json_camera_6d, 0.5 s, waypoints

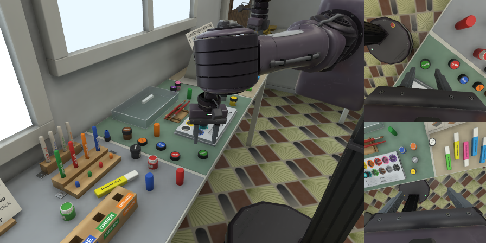R 307 -323 1060, -4 85 52, 56 -41 72, 110. L 73 58 793, -4 85 52, -100 0 -7, 48. Base. Camera 529, 4 -85 -52
{"right": {"position": [0.307, -0.323, 1.060], "rotation": [-0.829, -0.315, 0.462, 0.558, -0.414, 0.719], "gripper": 0.110}, "left": {"position": [0.073, 0.058, 0.793], "rotation": [0.061, 0.522, -0.851, -0.997, -0.005, -0.075], "gripper": 0.048}, "base": [0.000, 0.000, 0.000]}

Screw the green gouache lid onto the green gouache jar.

{"right": {"position": [0.307, -0.323, 1.060], "rotation": [-0.829, -0.316, 0.462, 0.558, -0.413, 0.719], "gripper": 0.110}, "left": {"position": [0.071, 0.105, 0.823], "rotation": [0.061, 0.521, -0.852, -0.997, -0.004, -0.074], "gripper": 0.048}, "base": [0.000, 0.000, 0.000]}
